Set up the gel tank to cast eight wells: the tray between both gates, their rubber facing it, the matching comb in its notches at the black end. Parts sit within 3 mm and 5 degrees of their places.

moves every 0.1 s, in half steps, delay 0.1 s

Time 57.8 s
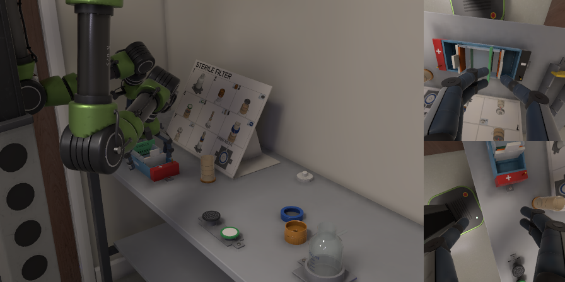C523 R450653580504595532589482542089t500446645i512553647m488553647e435604488 L435649642505600494442508581020t500519645i512482647m488482646e368608593

L518464482
hold
L502492494
L499496498
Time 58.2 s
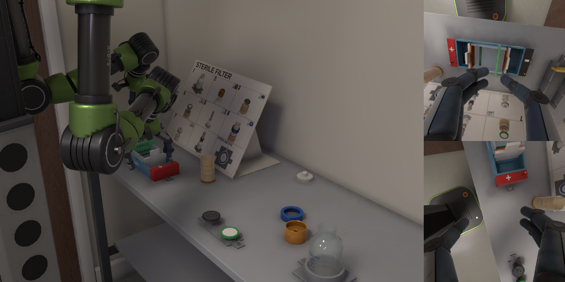C523 R450653580504595532589482542089t500446645i512553647m488553647e435604488 L438645640504600493442508581020t500519645i512482647m488482646e370608594

hold
hold
hold
hold
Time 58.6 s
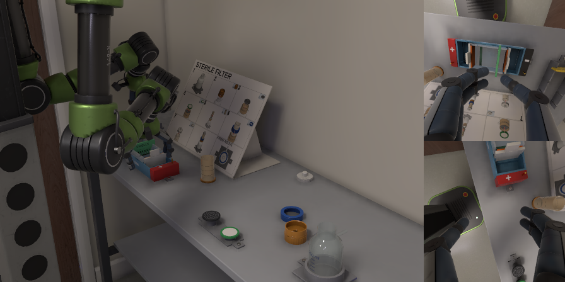C523 R450653580504595532589482542089t500446645i512553647m488553647e435604488 L438645640504600493442508581020t500519645i512482647m488482646e370608594

hold
hold
hold
hold
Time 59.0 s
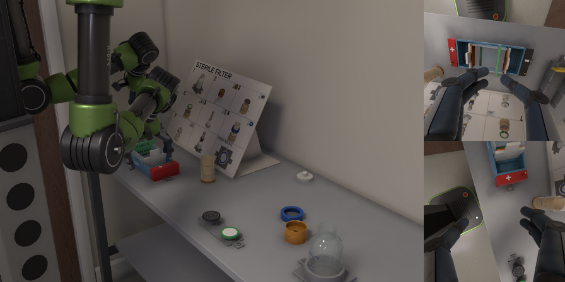C523 R450653580504595532589482542089t500446645i512553647m488553647e435604488 L438645640504600493442508581020t500519645i512482647m488482646e369608594

done
